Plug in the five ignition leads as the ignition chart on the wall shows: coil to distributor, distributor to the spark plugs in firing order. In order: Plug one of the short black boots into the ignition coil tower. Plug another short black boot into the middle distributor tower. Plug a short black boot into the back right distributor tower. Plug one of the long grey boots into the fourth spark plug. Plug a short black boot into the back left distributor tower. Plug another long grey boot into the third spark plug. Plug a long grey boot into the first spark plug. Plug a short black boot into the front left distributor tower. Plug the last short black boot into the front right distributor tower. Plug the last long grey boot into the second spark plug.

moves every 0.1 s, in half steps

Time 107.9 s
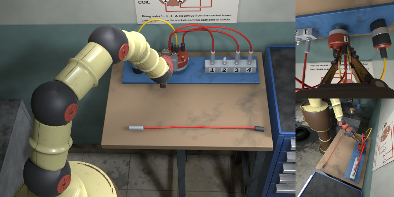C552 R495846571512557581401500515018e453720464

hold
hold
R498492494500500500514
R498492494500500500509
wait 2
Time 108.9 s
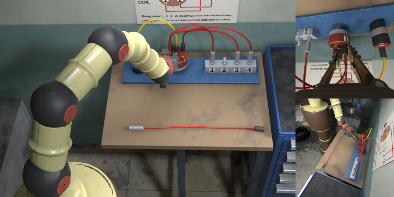C552 R495846570512557581401500514027e453720464

hold
hold
hold
hold
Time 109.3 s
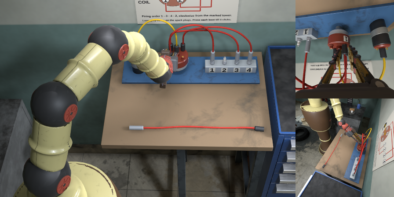C552 R495846571512557581401500514027e453720464

R497492492
R497488485
R498480475497498499500
R500474468496498498500
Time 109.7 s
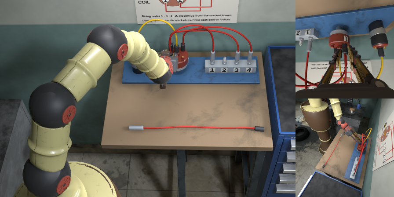C552 R495844567512558580401501514027e453718463

R510474462494494494500
R520484455490488492513
R537496451486480490500
R547506449482476488500
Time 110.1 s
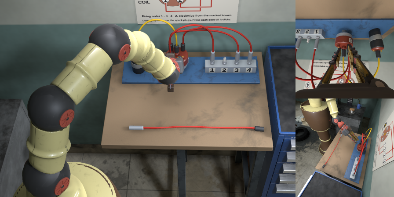C552 R501841558507564577400507503027e456713458

R555510449478474486500
R556510450477472484500
R556512450477472484500
R556514450477472484500
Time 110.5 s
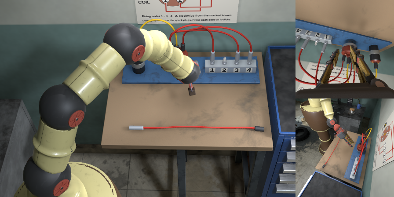C552 R513844549501575567403517482040e465711456

R559514451479472483500
R557514449479472483500
R556510450477472484500
R557506452477474484500
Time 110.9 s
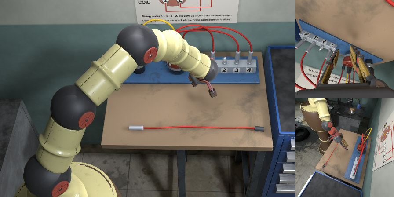C552 R525848539497584554412523460040e473711455

R557508452477474484500
R556512450477472484500
R555512453479472483500
R555514453479472483500
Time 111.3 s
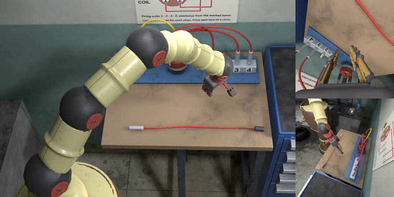C552 R537851530498592540424525439040e479713454

R554514454477472484500
R554512454476472482500
R556512455478474481500
R558514454479474483500
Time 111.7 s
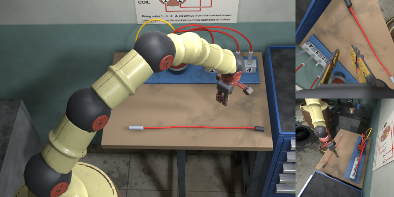C552 R549854521503597525441522422040e484717454

R559514451479472483500
R559512451477472484500
R559510451477472484500
R556510450478472481500
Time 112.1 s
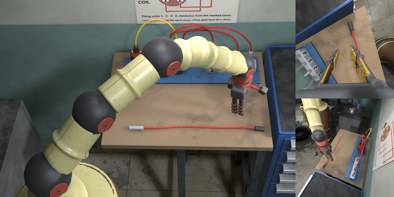C552 R562857511510599511460514409040e488723454

R554510451478472481500
R551510454479474483500
R548510460480476485500
R540508463484480487500
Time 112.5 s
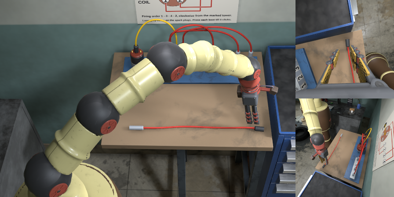C552 R573860502520598499479504402040e491727454

R528502474489486491500
R517500482493490493500
R505500489
R499498496
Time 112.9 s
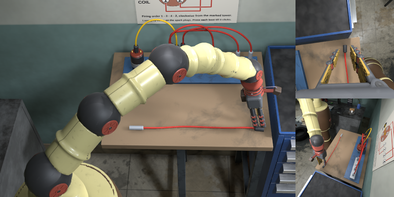C552 R577861499524597496485500401040e492729453

R499496498
R499496498
hold
hold
R498506497498500501492
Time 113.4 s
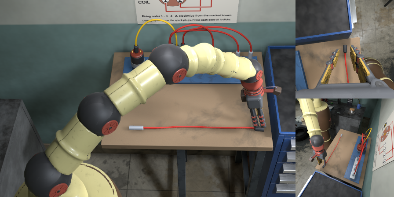C552 R577861499524597496485500401040e492729453

R498520497498502501500
R498536497
R499544496500504500500
R498546494500504500500
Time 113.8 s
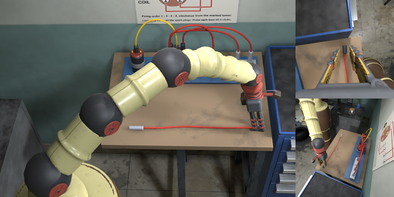C552 R577868499523597495483499401033e494735455

R498538497
R497522499
R494510499
R496502498
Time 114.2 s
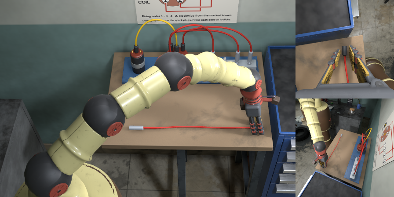C552 R577875499523597495482499402032e495739455

hold
hold
R499496498500500500468
hold
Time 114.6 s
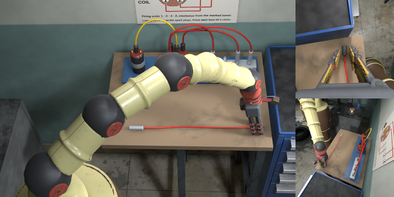C552 R577875499523597495482499402032e495740456

hold
hold
hold
hold
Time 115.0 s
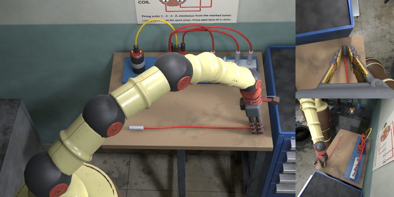C552 R577875499523597495482499402021e495740456

hold
hold
hold
hold
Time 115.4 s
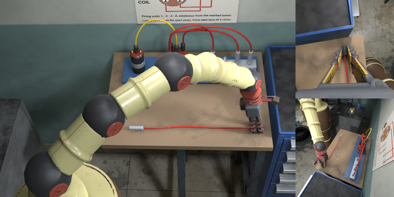C552 R577875499523597495482499402019e495740456

hold
hold
R496488498
R496480501501502502500
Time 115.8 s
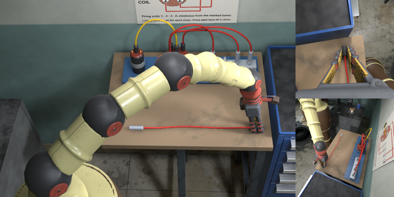C552 R577874499523597495482499402018e495739455

R490468507503504505500
R483460511507508510500
R473450521513512515500
R464446529516516520500
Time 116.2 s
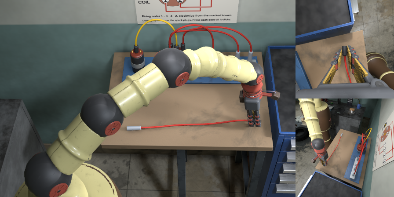C552 R573866503515599500475503403018e494735455

R461444538517518525500
R461448543519518528500
R461452546522520529500
R458456541522520529500
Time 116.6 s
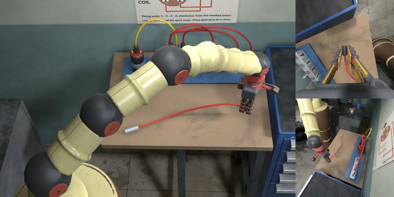C552 R565857512497599512461510408018e494731453

R459452540522520529500
R460446541522520529500
R460446541522520529500
R459448542520520530500
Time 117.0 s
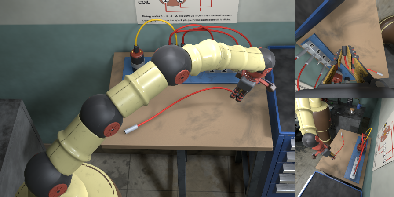C552 R558847520481594527446513417018e494728451

R455454545520516530500
R449462549521514532500
R440472557524510532500
R433480565524508532500
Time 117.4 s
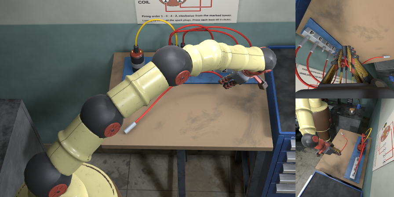C552 R547840532465584542436512424018e494729451

R425486575524506532500
R419490584523506535500
R418492586523504535500
R422490584525504534500
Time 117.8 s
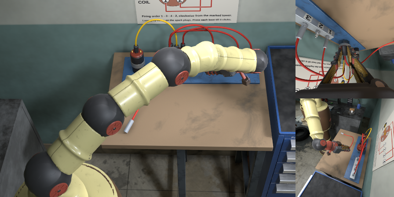C552 R532839549450566555431508428018e494736457

R426490579525506534500
R427492574525506534500
R432498563525506534500
R440504555524506532500
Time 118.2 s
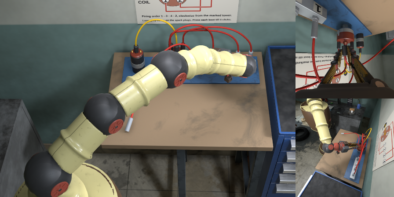C552 R518839564439544566427503431018e492746463

R455510540522506529500
R469510528518504524500
R480508513514504517500
R487504506509502513500
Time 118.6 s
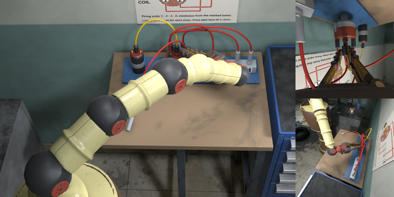C552 R513841570436526572425500434018e492757466

hold
hold
hold
hold
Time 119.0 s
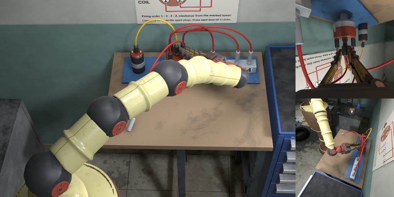C552 R512841570435524572425499433018e493759466

hold
R496496498
hold
R493496497
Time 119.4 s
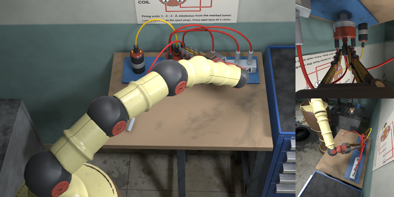C552 R512842570435524572425499434018e492759466

hold
hold
hold
R496500498503500501500
R493504497504500499500
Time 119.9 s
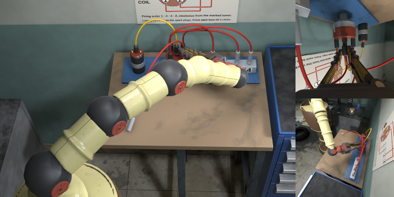C552 R512842570435524572425499433018e492760467

R492512496
R494516494
R496518493502500499500
R497516495
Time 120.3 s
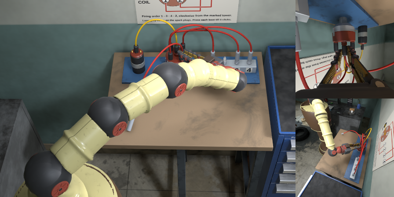C552 R511846570435523573425501433018e492763467

R495516496
R492520496
R492520496
R492520496
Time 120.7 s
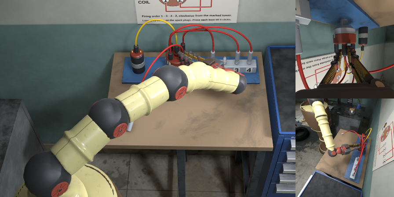C552 R511847570436522573425502434018e493766467

R492518496
R492510496
R493500497
R494488499
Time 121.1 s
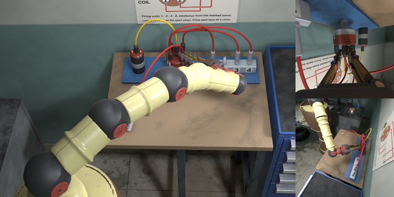C552 R511848570436522573425502434018e493766467

R494486499
hold
hold
R497494495500500500500
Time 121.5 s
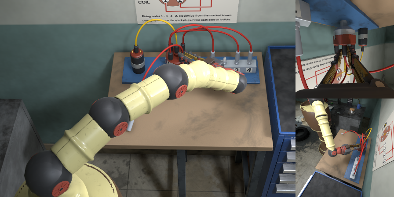C552 R511848570436524573425501434018e492764467

hold
hold
hold
R495494496501500502514
R495494496500500500509
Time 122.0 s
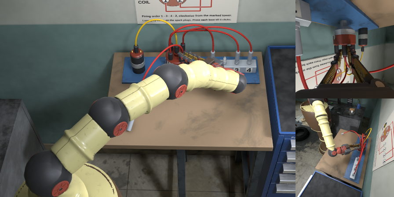C552 R511848570436524573425501434018e493764467

hold
hold
R497494495
hold
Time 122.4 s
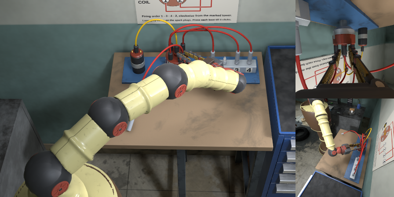C552 R511848570436524573425501434028e492764467

hold
hold
hold
hold
hold
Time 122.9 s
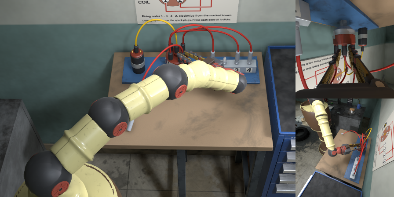C552 R511848570436524573425501434028e493764467

hold
R498494497503500501500
hold
hold
hold
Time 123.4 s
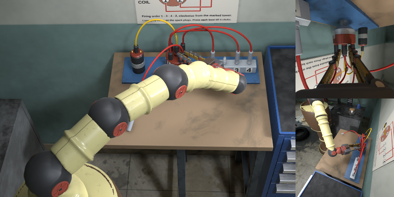C552 R511848570436523573425501434028e493764467

R503492493
R507488488
R512484478498500501500
R510484464496502501500
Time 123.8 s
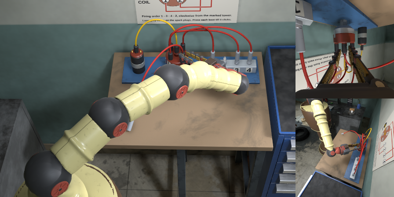C552 R513846567436523573425500434028e493763465

R502486450489504502500
R492492438485508503512
R474502429476512504500
R457510423470514506500
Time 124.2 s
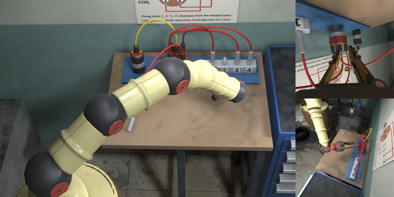C552 R510846554441531574420490440028e494750460

R445510419467514505500
R441512417466514506500
R442510414464514507500
R443510413463514506500
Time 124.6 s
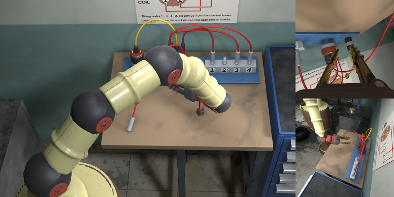C552 R499849537447546572415473455040e489731454

R444508417463514506500
R443510423464514507500
R440514425464514507500
R437516424464514507500
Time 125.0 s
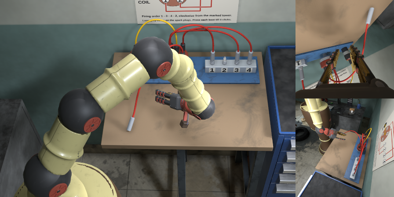C552 R487852521453561564412460473040e483718449

R433516432466516506500
R427520438463516506500
R422520442463516506500
R421520444466514506500
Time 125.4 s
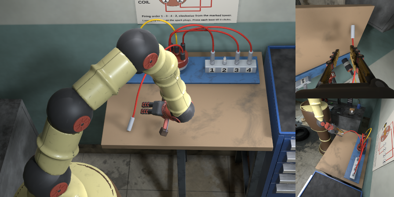C552 R472857508457573553412452495040e474709448

R428518450468512507500
R440516458473512506500
R458510470481508503500
R471506479487504502500
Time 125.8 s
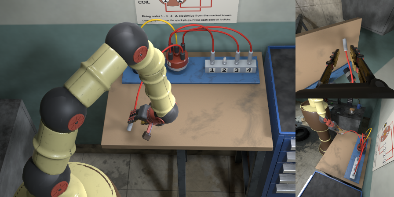C552 R462860501458580543414450510040e468705450

R486500490
R492498496
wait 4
R499498498
hold
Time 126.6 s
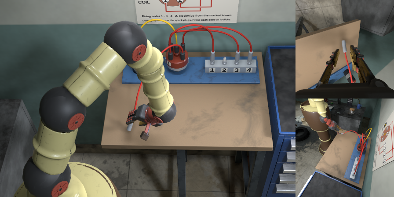C552 R460861500458581542414450511040e467705451

R499498498
hold
hold
R494504502503500498495
R490514507504498495500
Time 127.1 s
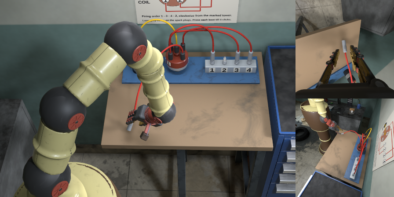C552 R460862501459580543414450510040e467705451

R483526511506496491500e498526526
R480534516508496487505e496530529
R480534516508498490500
R485526513506498494500
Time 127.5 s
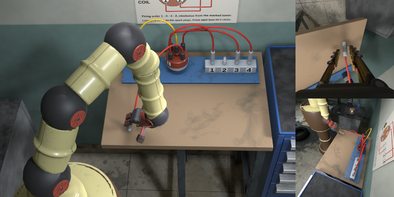C552 R456869505463581545411456506035e466710456

R490512509
R492506503
R494502499
hold
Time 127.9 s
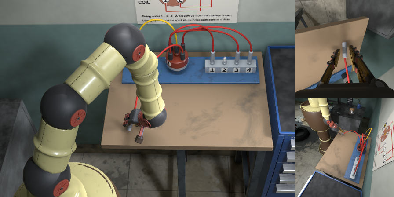C552 R455871506463581546410456505035e466713458

hold
R499498498500500500466
hold
hold
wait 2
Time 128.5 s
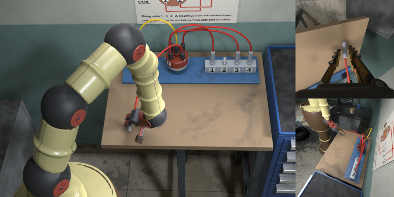C552 R456871506463581546410456505024e466713458

hold
hold
hold
hold
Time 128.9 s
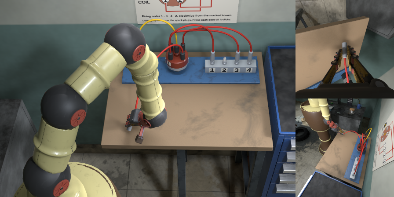C552 R456871506463581546410456505017e466713458

hold
hold
hold
R499490498
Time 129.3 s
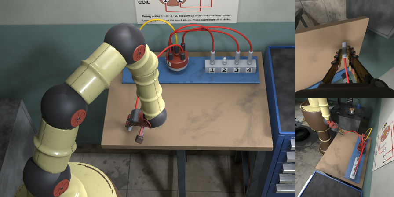C552 R456871506463581546410456505016e466713458

R502484499501500497500
R515476504503498493500
R530474509503494491500
R551470519504490485500
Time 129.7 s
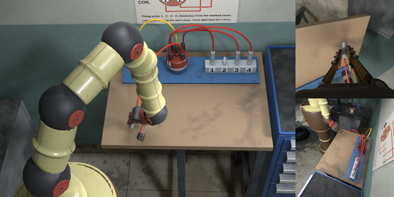C552 R459867507465582546409460503016e465709456

R568470526505488479500
R584466535507486474500
R592466539507484471500
R594470543509484470500
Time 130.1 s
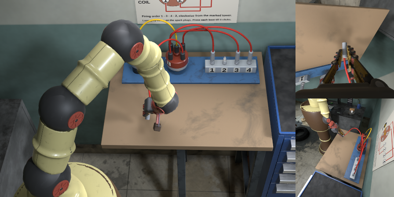C552 R475861514474585547403475491016e465706454

R594474543509484470500
R595474540509484470500
R596470539508484468500
R596470539508486468500e515506504
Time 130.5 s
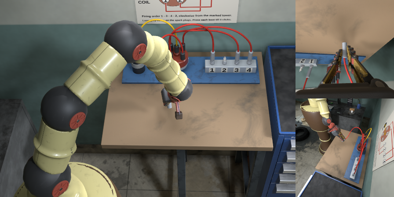C552 R496856523486586549402497478016e467706453

R597470541509486470500e519510507
R597472543510486472500e523518506
R596474546510488476500e526526507
R595470547515494483500e531528506
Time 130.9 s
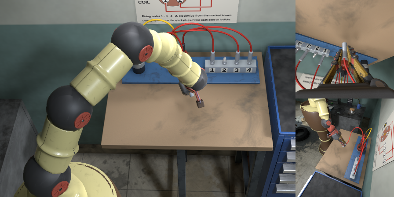C552 R516851533497584554406517469016e472708453

R592470547518498490500
R590472551522504500500
R587476557526510509500
R582478568527514515500
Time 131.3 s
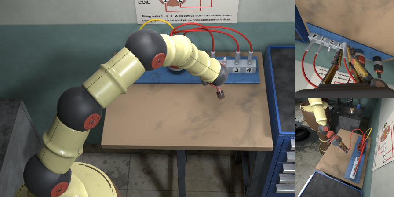C552 R535846544499576565406522473016e480717454

R573480576528514517500
R563480578528514517500
R553484575528514517500
R539488565528516517500
